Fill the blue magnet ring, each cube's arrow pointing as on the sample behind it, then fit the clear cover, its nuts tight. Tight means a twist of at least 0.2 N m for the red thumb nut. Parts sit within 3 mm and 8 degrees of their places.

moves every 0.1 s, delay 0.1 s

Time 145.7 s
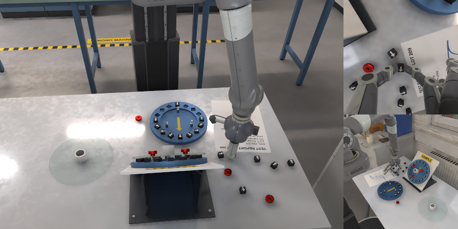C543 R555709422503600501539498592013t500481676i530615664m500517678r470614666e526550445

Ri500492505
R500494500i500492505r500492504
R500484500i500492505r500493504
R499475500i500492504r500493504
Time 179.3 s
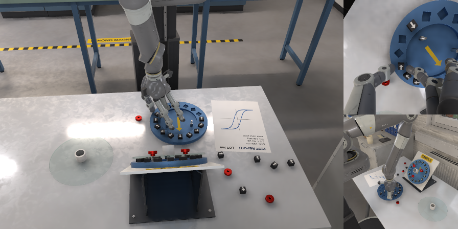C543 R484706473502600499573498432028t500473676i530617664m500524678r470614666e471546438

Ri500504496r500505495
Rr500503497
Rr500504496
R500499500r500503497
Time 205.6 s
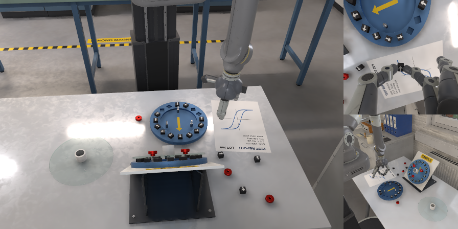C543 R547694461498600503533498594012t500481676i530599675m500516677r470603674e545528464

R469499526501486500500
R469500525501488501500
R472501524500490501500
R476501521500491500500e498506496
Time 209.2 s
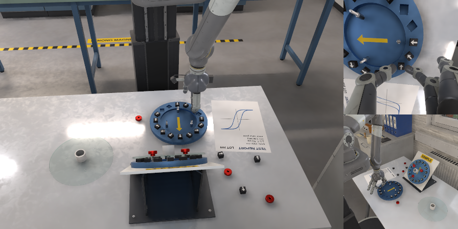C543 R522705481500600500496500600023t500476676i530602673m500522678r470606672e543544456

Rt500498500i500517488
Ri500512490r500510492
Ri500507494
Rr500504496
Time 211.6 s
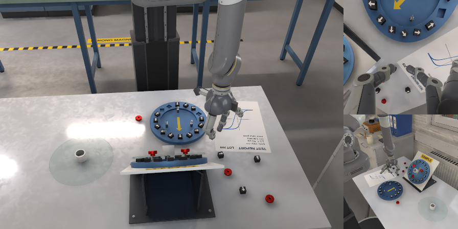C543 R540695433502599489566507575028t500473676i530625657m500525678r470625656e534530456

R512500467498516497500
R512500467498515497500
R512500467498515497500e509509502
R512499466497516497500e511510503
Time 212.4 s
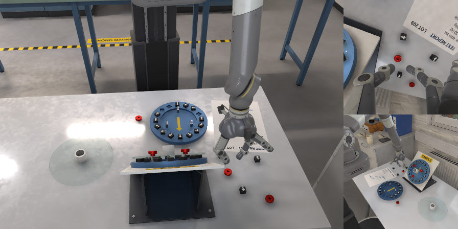C543 R551695403503598483594503535028t500473676i530625657m500525678r470625656e540538456

R513502466498513497500
R510506469498511497500
R509510474498509497500
R506515483498508498500
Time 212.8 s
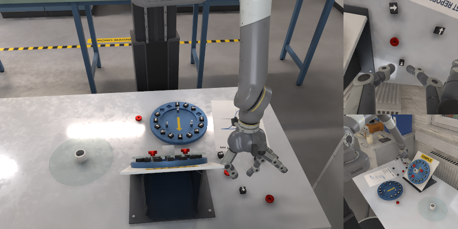C543 R556697389504598480599499516028t500473676i530625657m500525678r470625656e544547456

R504520490498506499500
R502520496499504499500
R500518499499502499500
R499515500
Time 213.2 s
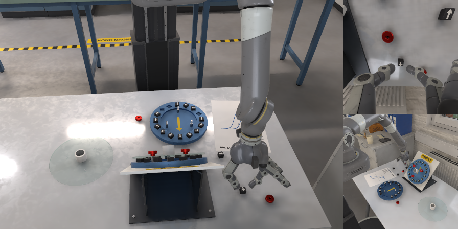C543 R558705385503598478600498507028t500473676i530625657m500525678r470625656e545558455

R500513501
R501507500
Re501503500
hold
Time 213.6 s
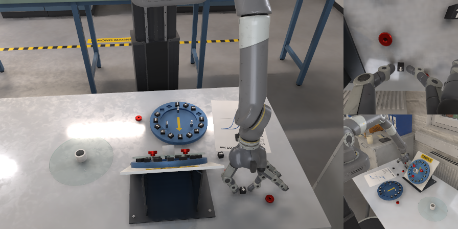C543 R558709385504597478600498507028t500473676i530625657m500525678r470625656e544562455

R500499500
Rt500504500m500496500
Rm500495500
Rt500505500
Rt500504500m500495500
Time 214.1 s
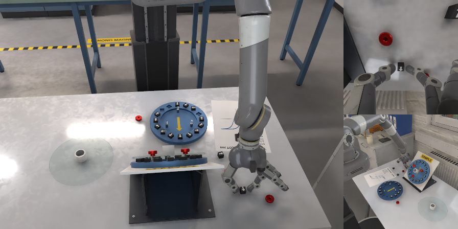C543 R558709385504597478600498507024t500475676i530625657m500522678r470625656e545562455

Rt500504500m500495500
Rt500504500m500495500
Rt500504500m500499500
Rt500503499i500498502m500494498r500498502
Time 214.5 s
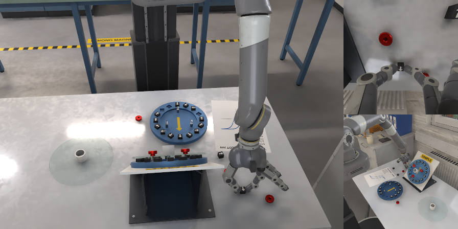C543 R558709385504597478600498507015t500480676i530625657m500518679r470625656e545562455

Rt500508497i500494505m500486494r500493506
Rt500511495i500493506m500480491r500493506
Ri500493506r500492506
Rt500512495i500492506r500492506
Ri500492506r500492506
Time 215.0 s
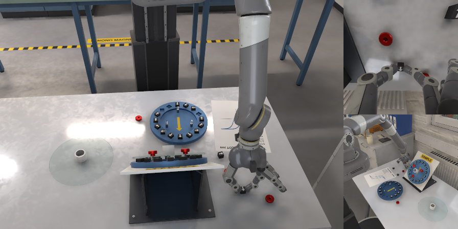C543 R558709385504597478600498507012t500481675i530619662m500516677r470618662e545562455

Ri500492506r500492505
Ri500492505r500492505
R500498500i500493505r500492505
R500490500i500496503r500492505
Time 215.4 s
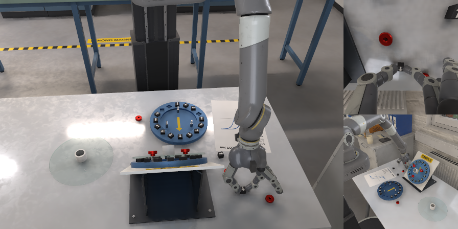C543 R558709385504597478600498507012t500481675i530610669m500516677r470608669e545562455

R500480500i500496502r500492505
R498472501501500498500i500501499r500493503
R496469505502500497500
R488474517502500496500e483463495
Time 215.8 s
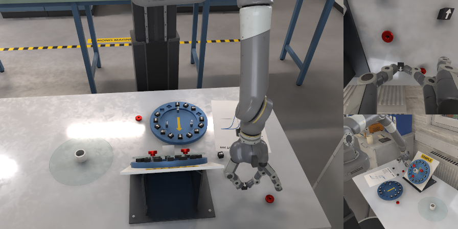C543 R558701385505597478600497508012t500481675i530602674m500516677r470599675e543555455

R481483531503501496500r500497501e473463492
R478493541e468469490
R477499544501500499500e468475490
R476500544e467480490
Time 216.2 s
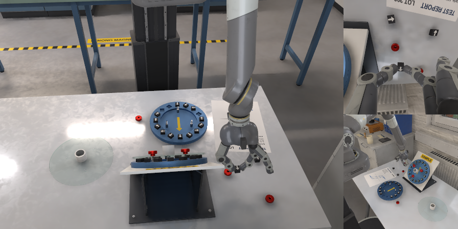C543 R551694397510598480599492507012t500481675i530602674m500516677r470595676e533539451

R475499543e463484489
R476501545500497500500e456490487
R476502547500493499500e452495486
R477502546500490499500e453500487
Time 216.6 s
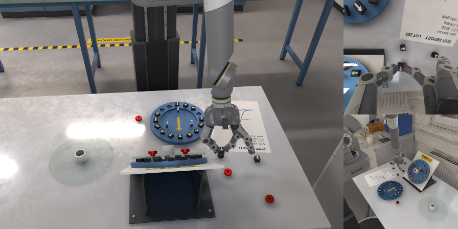C543 R540694417510597480599491509012t500481675i530602674m500516677r470594676e515532446

R479501544500489499500
R477501544499488498500
R475500545499487498500
R473499544499486498500e459508495
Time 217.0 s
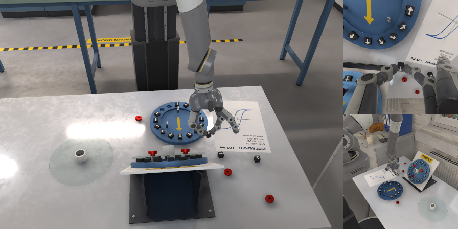C543 R530694437515597481596490525012t500481675i530602674m500516677r470594676e496533441

R474500542499485498500e460511496
R474501541498485498500e463512498
R474500540498486499500e466513500
R473500539499487499500e467513500
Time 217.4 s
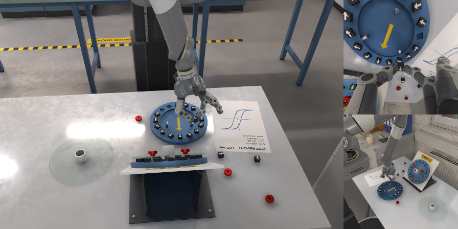C543 R518694455522596482588489547012t500481675i530602674m500516677r470594676e479537440

R472502537499488499500e469514501
R473503534498489499500
R475503532498490500500
R478501529498492502500
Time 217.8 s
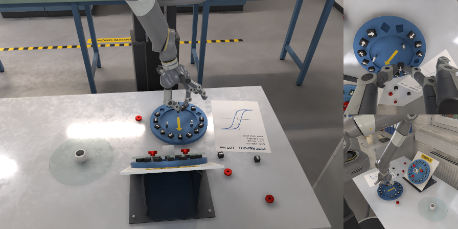C543 R506695472526595485577489563012t500481675i530602674m500516677r470594676e465543440

R481502527498493503500e494515498
R483506523498494504500e496518497
R485510518499495503500
R491514512500497502500
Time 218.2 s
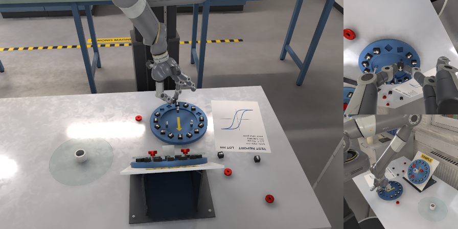C543 R498696483525596484570494571012t500481675i530602674m500516677r470594676e461550440

R496517506
R499517502
R500513500
R500507500
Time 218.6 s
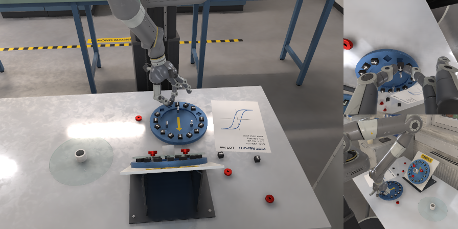C543 R495703487524596485568495573012t500481675i530602674m500516677r470594676e461559439

hold
hold
R499501500499499500500
R498502501
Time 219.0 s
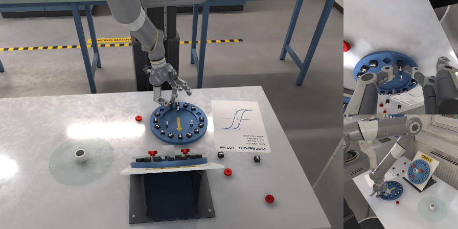C543 R495705487524596485568495573012t500481675i530602674m500516677r470594676e461561438

R498502501
hold
R499501500
R498501500
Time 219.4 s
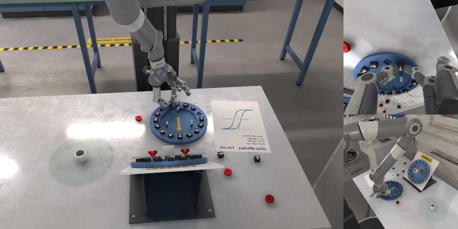C543 R494705487524596484567496574012t500481675i530602674m500516677r470594676e461562438

R498500500500500501500
hold
R500500501499500503500m500483494
R500500501499500504500
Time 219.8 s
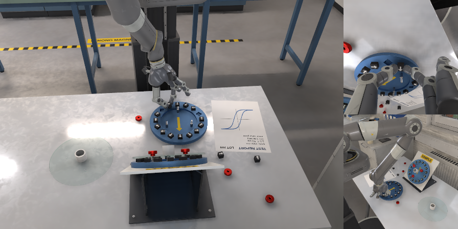C543 R494705487522596484567497574012t500481675i530602674m500516677r470594676e461562438

hold
hold
hold
R501501500500501503500e507501498
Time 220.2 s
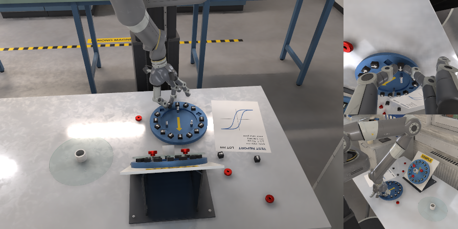C543 R494705487520597483567499574012t500481675i530602674m500516678r470594676e464563438

R502502500500501506500
hold
R500500500
hold
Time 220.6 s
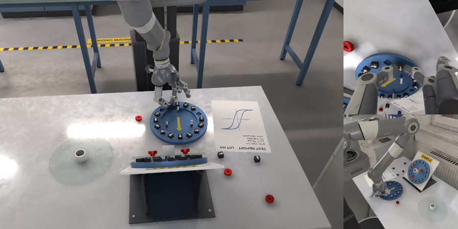C543 R495706487515598483568503573012t500481675i530602674m500516678r470594676e469564437

hold
Rt500509497i500504497m500487495
Rt500503499i500502499m500495499
Rt500499500i500501500m500501500
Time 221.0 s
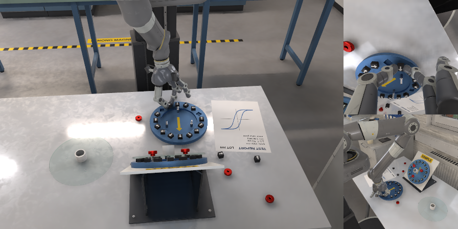C543 R494706487515598483568502573012t500481675i530602674m500516678r470594676e469563437

Rt500498500m500502500
Rt500497500m500503500
Rt500496500i500499500m500503500
Rt500497500i500504498m500504500r500506497
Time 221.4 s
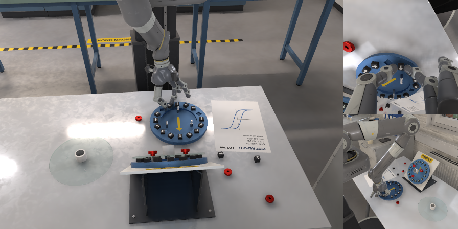C543 R494706487515598483568502573017t500479676i530602674m500519678r470594676e469563437

Ri500503499
Ri500501500m500503500r500505498
Ri500501499m500501500
hold
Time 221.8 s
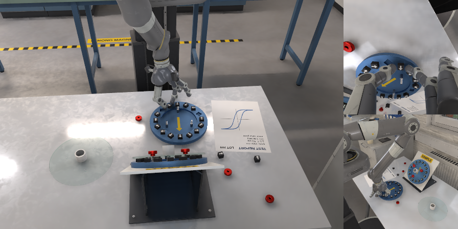C543 R494706487515598483568502573023t500476676i530605673m500522678r470600674e469563437

hold
R499491499504500503500t500498500i500510493m500502500r500511494
R499481498508499505500t500497500i500514490m500503500r500516490
R506475493509499506500i500514490r500516489
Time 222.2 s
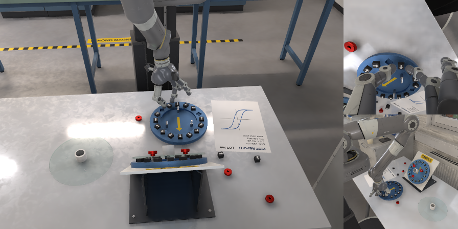C543 R494703487512598487568501574024t500475676i530609669m500523678r470605671e471560436

R513475486509501506500i500511491r500514489e545444508
R522483476508505505500i500507494r500510492e545452511
R530492467506509504500e543465512
R534497462504511502500r500504497e538476511
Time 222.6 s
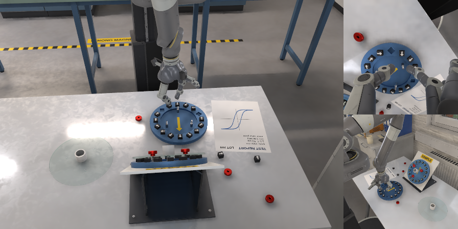C543 R501695479504600498571498570028t500473676i530623659m500525678r470622659e489538439

R535499461501510501500i500501499e534483510
R534501461500510500500
R534502461500510500500
R534501462500510500500
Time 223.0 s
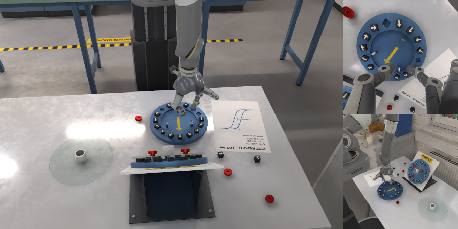C543 R516695462503600500581497558028t500473676i530624657m500525678r470625657e504530443

R533501464500511500500
R533500465500511500500
R534499465500511500500
R538500467499511500500
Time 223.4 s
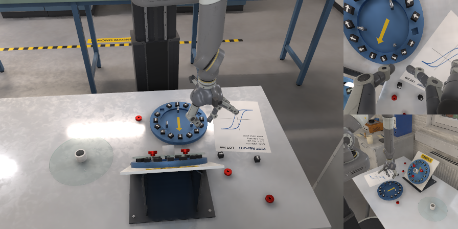C543 R531695446503600500590497543028t500473676i530624657m500525678r470625657e520529449

R540502469499511500500
R540501471500510500500e545512524
R539500473500510500500
R538501477499510500500
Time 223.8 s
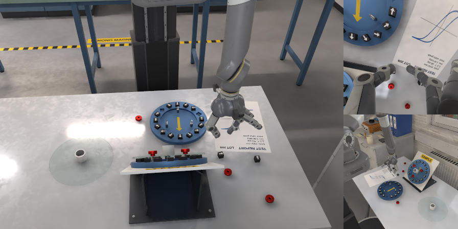C543 R549695433503600500596497528028t500473676i530624657m500525678r470625657e539532458

R537501479499509500500
R536500480500507500500
R535500480499506500500
R532504481499506500500
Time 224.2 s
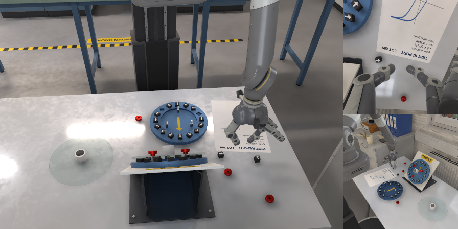C543 R565695424502600499599498515028t500473676i530624657m500525678r470625657e553539467

R527508483500505500500
R520514487500504500500
R512518493499503499500e507523502
R505519497499502499500e503519499
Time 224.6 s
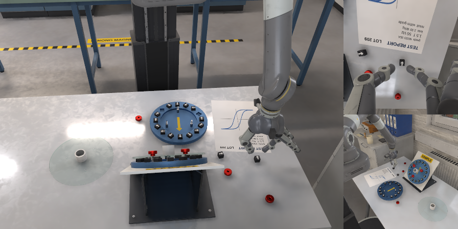C543 R576700417502600499600498508028t500473676i530624657m500525678r470625657e560550471

R501518499e500516497
R498516499
R498512500
R499506501
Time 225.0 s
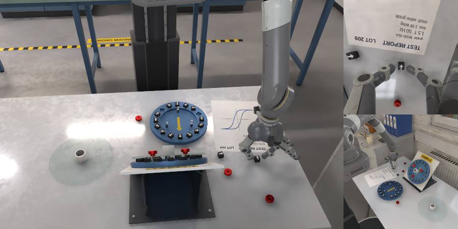C543 R576708417502600499600498506028t500473676i530624657m500525678r470625657e561558470

hold
hold
R500500499
hold
Rt500504500m500496500
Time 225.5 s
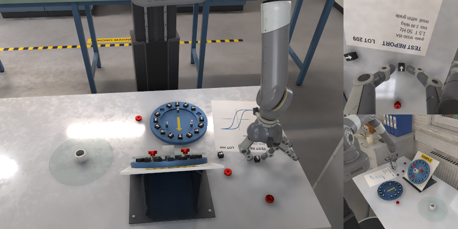C543 R576709417503600499600498506028t500473676i530624657m500525678r470625657e560559470

Rm500495500
Rt500504500
Rt500504500m500495500
Rt500504500m500495500
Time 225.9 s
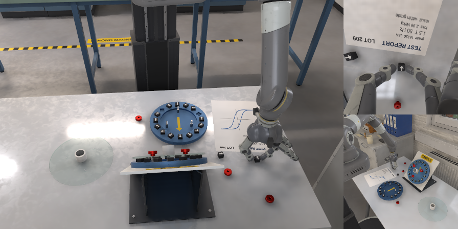C543 R576709417503600499600498506021t500477676i530624657m500521678r470625657e560559470

Rt500504500m500495500
Rt500504500m500495500
Rt500502499m500496498r500499501
Rt500506497i500495504m500489495r500494505
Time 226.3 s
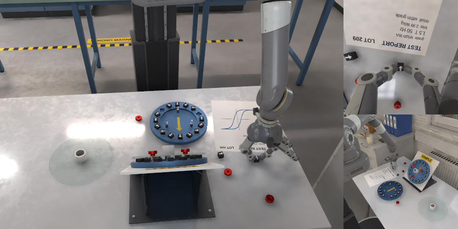C543 R576709417503600499600498506015t500480676i530624657m500518679r470625657e560559470

Rt500511496i500493506m500482492r500493506
Rt500512495i500493506r500493506
Ri500492506m500483493r500492506
Ri500492506m500483493r500492506
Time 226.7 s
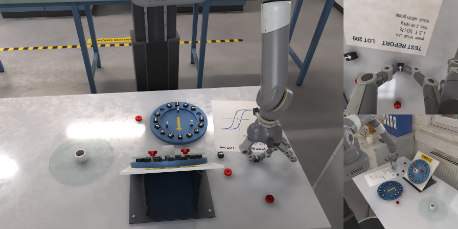C543 R576709417503600499600498506012t500480675i530618663m500516677r470618663e560559470

Ri500492506r500492506
Ri500492505r500492505
R500498500i500492505r500492505
R500490501i500493504r500494504
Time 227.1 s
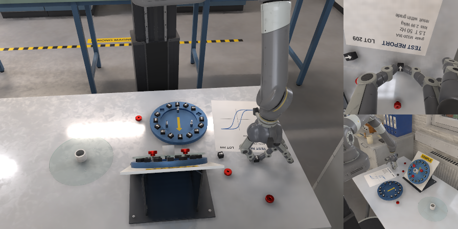C543 R576709417502600499600498506012t500480675i530608670m500516677r470608670e560559470

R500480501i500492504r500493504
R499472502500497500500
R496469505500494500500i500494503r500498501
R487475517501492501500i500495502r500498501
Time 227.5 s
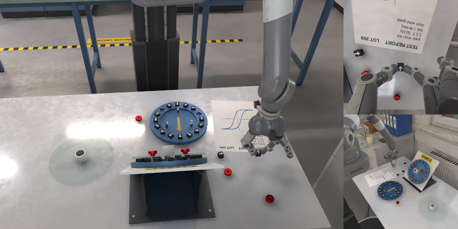C543 R576699418503600498599497510012t500480675i530600674m500516677r470600674e560552471

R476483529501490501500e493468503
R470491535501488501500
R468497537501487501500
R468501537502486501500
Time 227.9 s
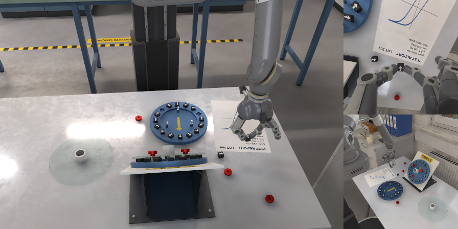C543 R565693430502600499597498526012t500480675i530595676m500516677r470599675e556537471

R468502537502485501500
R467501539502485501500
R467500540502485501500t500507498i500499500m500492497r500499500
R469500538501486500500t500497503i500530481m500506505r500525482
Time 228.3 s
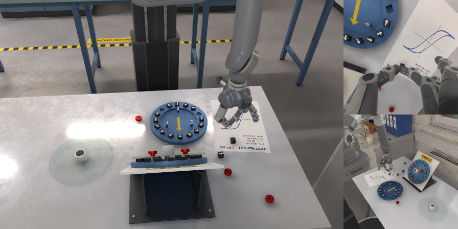C543 R551693447501600502588498547000t500487673i530595676m500506673r470599675e546530465

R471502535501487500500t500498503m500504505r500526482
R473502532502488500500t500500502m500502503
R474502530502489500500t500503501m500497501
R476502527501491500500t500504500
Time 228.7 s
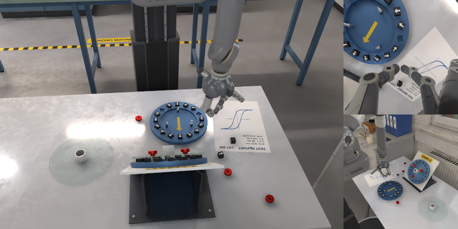C543 R538694462501600503577497564001t500485675i530624658m500509678r470624658e535527457

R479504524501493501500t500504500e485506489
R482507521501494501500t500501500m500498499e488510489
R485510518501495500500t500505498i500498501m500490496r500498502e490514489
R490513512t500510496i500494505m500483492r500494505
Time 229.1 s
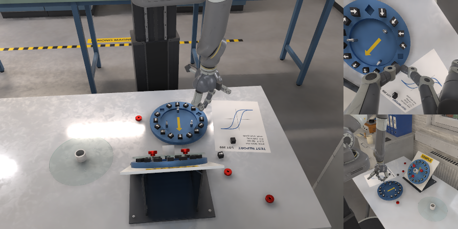C543 R529696472500600504569497572000t500487676i530625657m500508678r470625657e528530452

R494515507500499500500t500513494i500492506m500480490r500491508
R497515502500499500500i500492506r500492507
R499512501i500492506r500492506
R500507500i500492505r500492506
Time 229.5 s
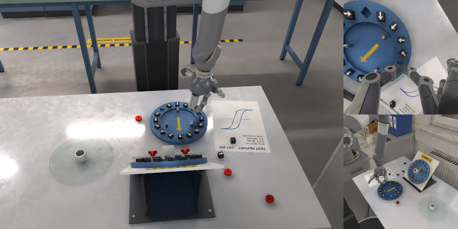C543 R527703475500600505568497573000t500489675i530616664m500506678r470617664e526538448

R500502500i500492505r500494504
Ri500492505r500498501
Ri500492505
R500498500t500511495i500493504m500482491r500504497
